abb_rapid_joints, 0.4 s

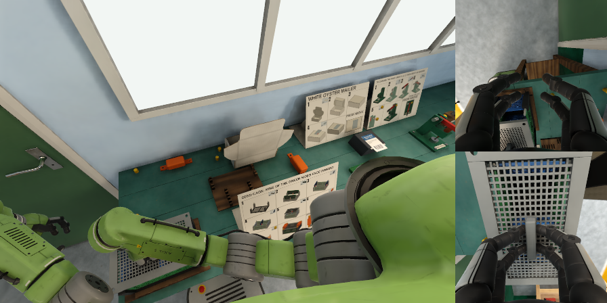R joints -61 -5 51 67 120 147 2, 285 176 977, 1 0 -100, -100 1 -1, 9, tips 18 -13 146, 18 13 146, -18 13 146, -18 -12 146. L joints 38 -14 69 58 119 149 -110, 405 454 1010, 0 0 -100, 98 -19 0, 34, tips 19 25 147, 18 -25 147, -18 -25 147, -18 25 147. Torso joints 820. Base. Head -20 53. Camera 100 -23 1658, 56 -21 -80, -34 -94 0
T_ROB_R: MoveAbsJ [-61.5,-5.5,50.6,67.4,120.0,147.1,2.4], vmax, fine, tool0;
T_ROB_R: g_MoveTo 9.4;
T_ROB_R: Set_thumb [18.4,-12.6,146.0];
T_ROB_R: Set_index [18.4,12.8,146.0];
T_ROB_R: Set_middle [-18.4,13.1,145.7];
T_ROB_R: Set_ring [-18.4,-12.4,145.9];
T_ROB_L: MoveAbsJ [38.1,-13.9,69.0,58.1,118.8,149.1,-110.0], vmax, fine, tool0;
T_ROB_L: g_MoveTo 34.0;
T_ROB_L: Set_thumb [18.5,25.2,146.7];
T_ROB_L: Set_index [18.4,-24.8,146.9];
T_ROB_L: Set_middle [-18.4,-24.9,146.9];
T_ROB_L: Set_ring [-18.4,25.0,146.5];
Set_torso [819.7];
Set_base [0.0,0.0,0.0];
Set_head [-20.0,53.4];

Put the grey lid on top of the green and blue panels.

T_ROB_R: MoveAbsJ [-61.7,-5.2,49.4,67.8,121.1,146.3,3.5], vmax, fine, tool0;
T_ROB_R: g_MoveTo 0.0;
T_ROB_R: Set_thumb [18.4,10.0,134.1];
T_ROB_R: Set_index [18.4,-21.1,126.1];
T_ROB_R: Set_middle [-18.4,-19.6,126.5];
T_ROB_R: Set_ring [-18.4,20.0,126.4];
T_ROB_L: MoveAbsJ [38.1,-14.0,69.0,58.2,118.8,149.1,-110.0], vmax, fine, tool0;
T_ROB_L: g_MoveTo 34.4;
T_ROB_L: Set_thumb [18.5,25.8,146.7];
T_ROB_L: Set_index [18.4,-25.2,146.5];
T_ROB_L: Set_middle [-18.4,-25.5,146.1];
T_ROB_L: Set_ring [-18.4,25.8,146.7];
